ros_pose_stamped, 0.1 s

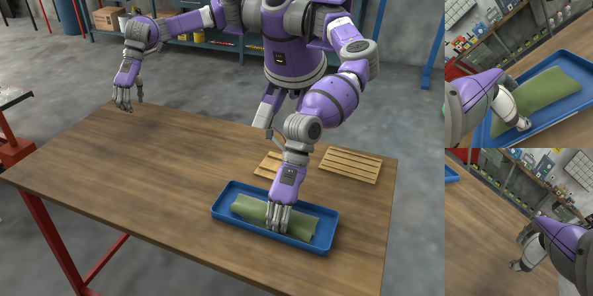R 623 -234 977, 0 0 -100, 98 17 0, 46, tips 15 16 124, 21 77 125, 4 77 125, -13 78 121. L 715 327 863, -2 -1 -100, -99 -13 2, 73, tips 15 -3 124, 21 -91 125, 4 -92 125, -13 -91 122. Base. Camera 1262 553 1510, -65 -46 -60, -55 84 -4
right_pose: {position: {x: 0.6230, y: -0.2343, z: 0.9773}, orientation: {x: 0.643, y: 0.766, z: -0.002, w: 0.001}}
right_gripper: {position: 0.0460}
right_thumb: {thumb_x: 0.0150, thumb_y: 0.0164, thumb_z: 0.1242}
right_index: {index_x: 0.0209, index_y: 0.0775, index_z: 0.1254}
right_middle: {middle_x: 0.0038, middle_y: 0.0774, middle_z: 0.1252}
right_ring: {ring_x: -0.0127, ring_y: 0.0779, ring_z: 0.1213}
left_pose: {position: {x: 0.7145, y: 0.3270, z: 0.8632}, orientation: {x: 0.753, y: -0.658, z: -0.004, w: 0.008}}
left_gripper: {position: 0.0734}
left_thumb: {thumb_x: 0.0152, thumb_y: -0.0027, thumb_z: 0.1239}
left_index: {index_x: 0.0207, index_y: -0.0906, index_z: 0.1253}
left_middle: {middle_x: 0.0038, middle_y: -0.0917, middle_z: 0.1251}
left_ring: {ring_x: -0.0129, ring_y: -0.0907, ring_z: 0.1217}
base: {forward: 0.0000, left: 0.0000, turn_left: 0.000}

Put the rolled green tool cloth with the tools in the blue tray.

right_pose: {position: {x: 0.6228, y: -0.2344, z: 0.9776}, orientation: {x: 0.643, y: 0.766, z: -0.002, w: 0.001}}
right_gripper: {position: 0.0464}
right_thumb: {thumb_x: 0.0150, thumb_y: 0.0165, thumb_z: 0.1242}
right_index: {index_x: 0.0207, index_y: 0.0770, index_z: 0.1253}
right_middle: {middle_x: 0.0037, middle_y: 0.0773, middle_z: 0.1251}
right_ring: {ring_x: -0.0128, ring_y: 0.0780, ring_z: 0.1212}
left_pose: {position: {x: 0.7128, y: 0.3267, z: 0.8672}, orientation: {x: 0.753, y: -0.658, z: -0.005, w: 0.008}}
left_gripper: {position: 0.0730}
left_thumb: {thumb_x: 0.0153, thumb_y: -0.0027, thumb_z: 0.1239}
left_index: {index_x: 0.0208, index_y: -0.0907, index_z: 0.1247}
left_middle: {middle_x: 0.0038, middle_y: -0.0906, middle_z: 0.1251}
left_ring: {ring_x: -0.0128, ring_y: -0.0907, ring_z: 0.1217}
base: {forward: -0.0001, left: 0.0001, turn_left: 0.000}
